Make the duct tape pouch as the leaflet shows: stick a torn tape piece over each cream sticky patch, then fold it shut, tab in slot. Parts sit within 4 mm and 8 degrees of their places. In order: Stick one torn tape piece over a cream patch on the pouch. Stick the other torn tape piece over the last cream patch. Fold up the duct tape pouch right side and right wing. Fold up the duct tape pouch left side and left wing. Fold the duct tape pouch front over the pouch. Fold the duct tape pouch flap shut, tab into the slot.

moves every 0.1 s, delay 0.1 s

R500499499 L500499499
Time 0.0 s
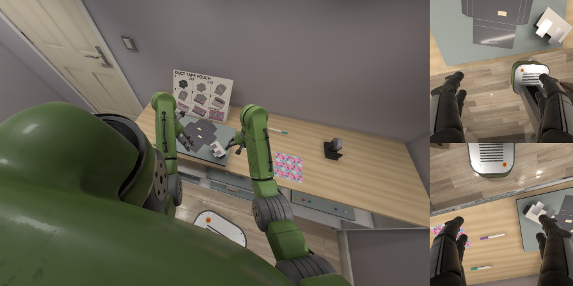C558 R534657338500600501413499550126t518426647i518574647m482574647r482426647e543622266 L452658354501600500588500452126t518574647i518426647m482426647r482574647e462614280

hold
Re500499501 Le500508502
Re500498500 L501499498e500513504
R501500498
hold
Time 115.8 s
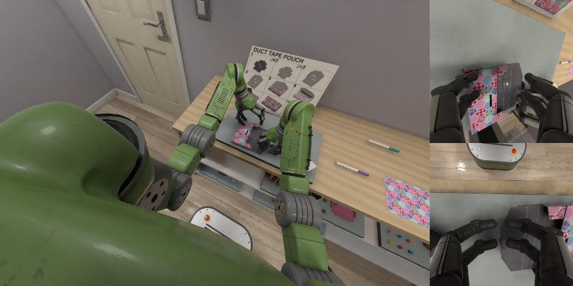C558 R565654343490599503412490546012t519486631i518514631m482515631r482486630e557613268 L547643374547586479577448464080t519548647i518452647m482452646r482548647e486603320

R501503509
R497501504
hold
R499499500501500500500
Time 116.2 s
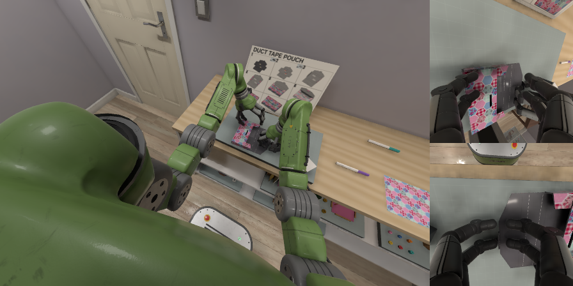C558 R566655346491599504412490546012t519486631i518514631m482515631r482485630e557613270 L547643373547586479577448464080t519548647i518452647m482452646r482548647e486603320

hold
hold
hold
R499500501
hold
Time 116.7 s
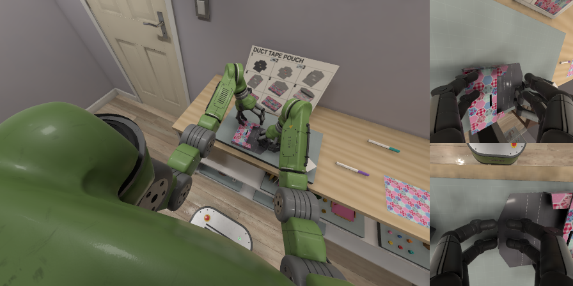C558 R566655346491599505412490545012t519486631i518514631m482515631r482485630e557613270 L547643373547586479577448464080t519548647i518452647m482452646r482548647e486603320

R499500500
hold
R502499499
R503497498
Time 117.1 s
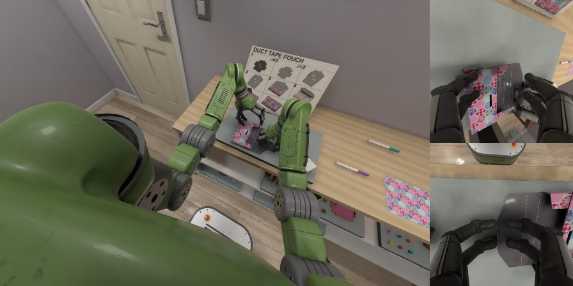C558 R565655346491599505412490545012t519486631i518514631m482515631r482485630e557613270 L547643373547586479577448464080t519548647i518452647m482452646r482548647e486603320

R501497495
R498497493499500500500
R496497489498500501500
R494495487498500502500
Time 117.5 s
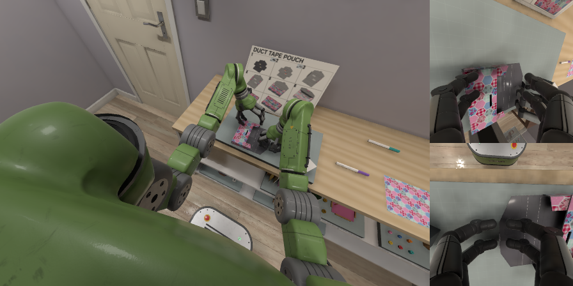C558 R566654344491599505412490545012t519486631i518514631m482515631r482485630e557613268 L547643373547586479577448464080t519548647i518452647m482452646r482548647e486603320

R495497488
R496498492
R498499496499500500500
Li500499501
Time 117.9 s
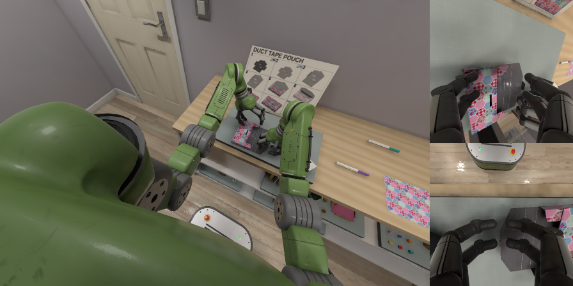C558 R563652339489599503412489546012t519486631i518514631m482515631r482485630e556612265 L547643374547586479577448464080t519548647i518452647m482452646r482548647e486603320

hold
hold
Lm500482499
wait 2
R498505501 Li500498500
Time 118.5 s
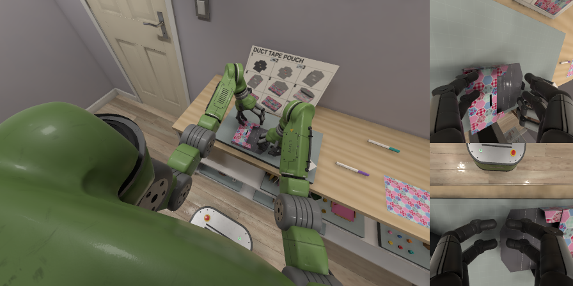C558 R563652339489599502412489546012t519486631i518514631m482515631r482485630e557612265 L547642374547586479577448464080t519548647i518452647m482452647r482548647e486604320

R496509501
R497510501
R498508501
R497504502
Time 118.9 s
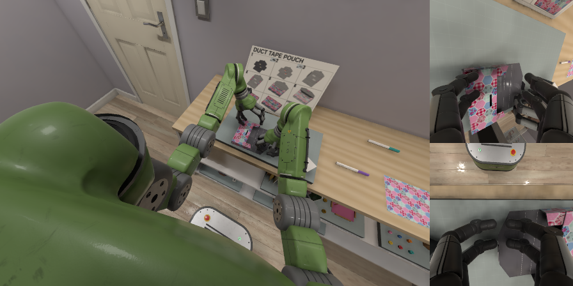C558 R562656340489599502412489546012t519486631i518514631m482515631r482485630e556614265 L547642374547586479577448464080t519548647i518452647m482452647r482548647e486603320

R495501502500500501500
R496497501
R497494501501500502500r500502500
R498491501502500504500
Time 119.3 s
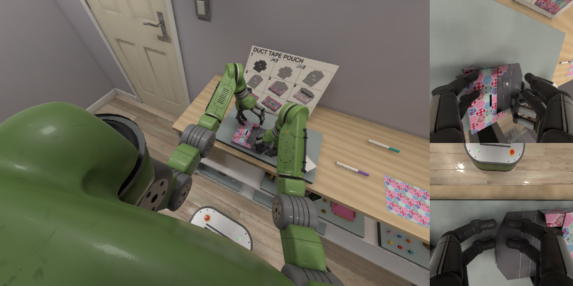C558 R561655340488599502412488546012t519486631i518514631m482515631r482482632e556614265 L547642374547586479578448464080t519548647i518452647m482452647r482548647e486603320

R497489501502500505500r500505499
R495487503502500505500r500506498 Li500498499
R493486504503500506500
R490486505504499507500r500509496
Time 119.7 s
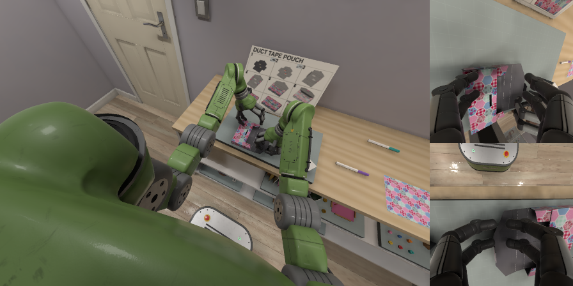C558 R560651341482598505413482546013t519486631i518514631m482515631r482480633e557613266 L547642374547586479578448464080t519548647i518452647m482452647r482548647e486603320

R487488506503499508500r500510496 Li500501500
R485491507503500508500r500510496
R486494506503500507500r500507499
R491498504
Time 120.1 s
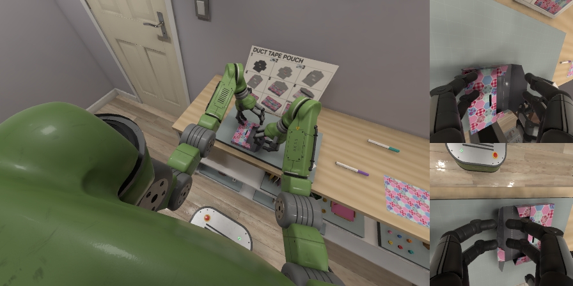C558 R555645343472595511416470545013t519486631i518514631m482515631r482488628e557613266 L547642374547586479578449463081t519548647i518451646m482451647r482548647e486603320

Rr500500502
Rr500498503 Lm500482498
Rr500496503
Rr500495504
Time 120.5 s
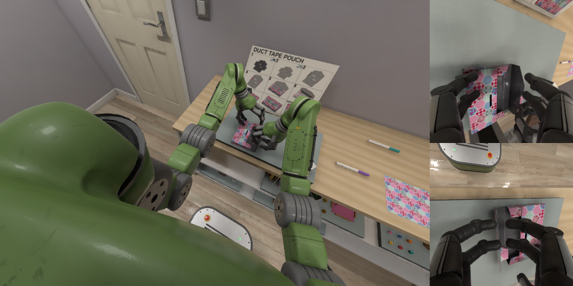C558 R553644344469594512416467544012t519486631i518514631m482515631r482492628e558614266 L547643374547586478578448464080t519548647i518452646m482452647r482548647e486603320

Rr500494504
Rr500493504
Rr500493504
Rr500492504
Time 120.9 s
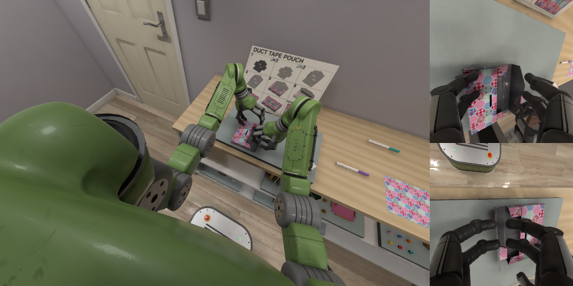C558 R553644344469594512416467544012t519486631i518514631m482515631r482490629e558614266 L547643374547586478577448464080t519548647i518452646m482452646r482548647e486603320

Rr500493505 Li500500501
Rr500493505
Rr500493505
R500502500
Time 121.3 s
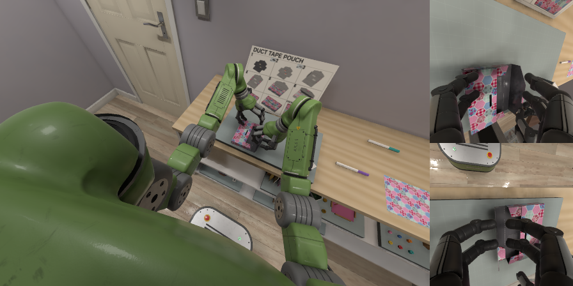C558 R553644344469594513416467544012t519486631i518514631m482515631r482487629e558614267 L547643374547586479577448464080t519548647i518452647m482452646r482548647e486603320

R500500500r500493505
R502500499500500501500r500493505
R505502496502500500500
R506506495503500499500 Li500499500
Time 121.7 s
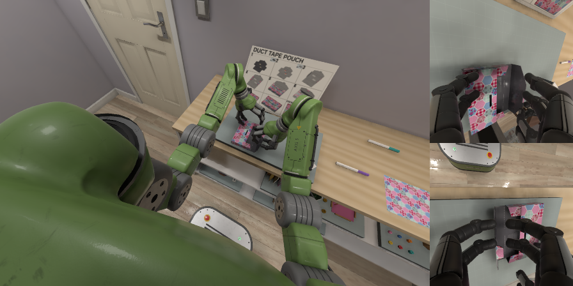C558 R554643344469594513417466544012t519486631i518514631m482515631r482483632e558614265 L547643374547586479577448464079t519548647i518453647m482452646r482548647e486603320

R503510498501500499500r500497502
R498513501r500499502 Lm500483499
R495516502r500499502
R495518502r500498505
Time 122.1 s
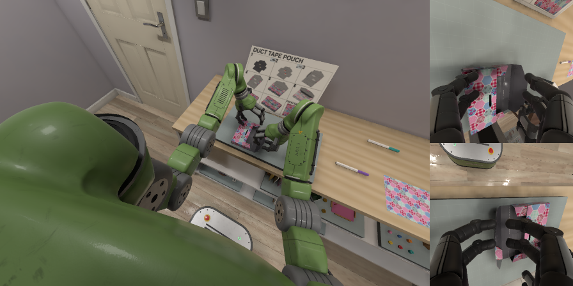C558 R555645344471594516416467543013t519486631i518514631m482515631r482484629e558616265 L547643374547586479577448463080t519548647i518452647m482451646r482548647e486604321

Lm500484500
R496512501r500491512
Rr500487514 Lm500485500
Rr500484516
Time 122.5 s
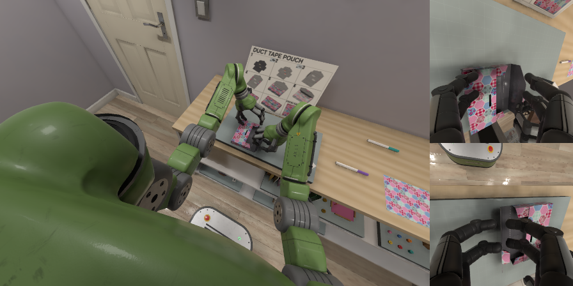C558 R554647344471594517416467543013t519486631i518514631m482515631r482494621e557618264 L547642374547586479577448463080t519548647i518452647m482451646r482548647e486603321

Rr500481517
Rr500478518
Rr500476519
R498510501r500474518
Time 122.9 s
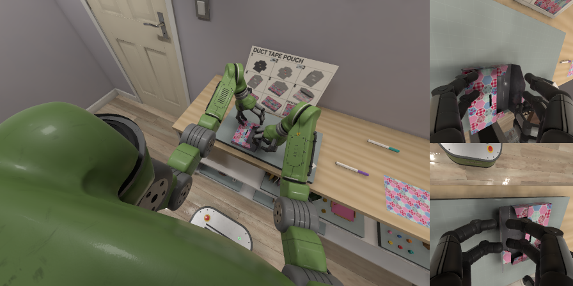C558 R554647344471594517416466543012t519486631i518514631m482515631r482495622e558618264 L547642374547586479577448463080t519548647i518452647m482451647r482548647e487603321

R499505501r500473518 Lm500485499
R501500501r500472517
R502497500r500475514
R501497500r500481510
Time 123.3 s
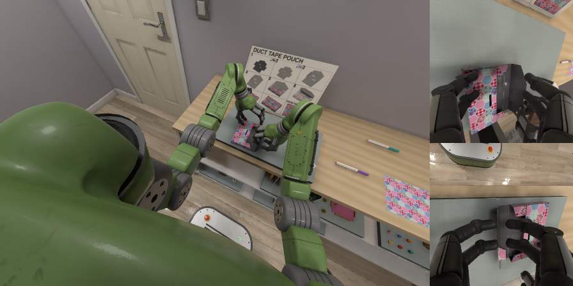C558 R555644344471594517416467543012t519486631i518514631m482515631r482479633e558616265 L547642374547586479577448463080t519548647i518452647m482451647r482548647e487603321

R499499501r500493504
R500499501500499500500r500503500
R500499499r500508498 Li500499500
Rr500512496
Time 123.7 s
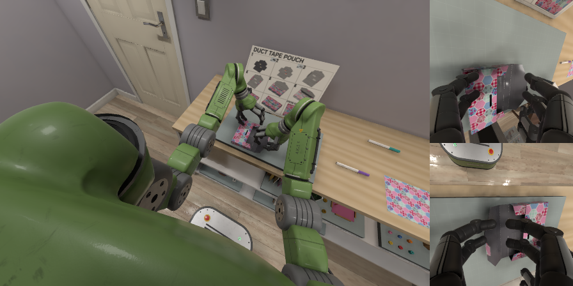C558 R555644344471594515416467543013t519486631i518514631m482515631r482467639e558615265 L547642374547586478578448464079t519548647i518453647m482452646r482548647e486603320

Rr500514495
Rr500513494
Rr500512494
Rr500509495
